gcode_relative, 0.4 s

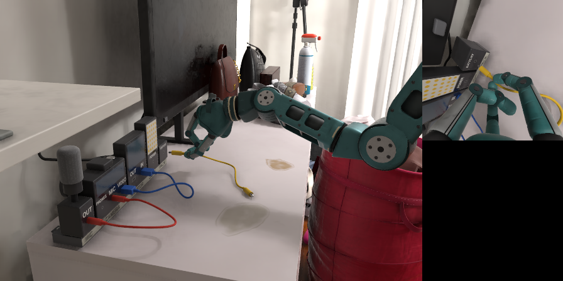R 473 -435 55, 52 -35 -78, -65 44 -62, 15, tips 0 28 104, 8 5 149, -8 5 149. Base. Camera 688 456 405, -28 -90 -33, -96 30 0

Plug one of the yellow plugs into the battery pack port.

G91 G1 X7.1 Y-5.6 Z-0.6 A0.2 B0.8 C-1.3 S12.2
M100 (thumb) 0.0 0.1 0.5
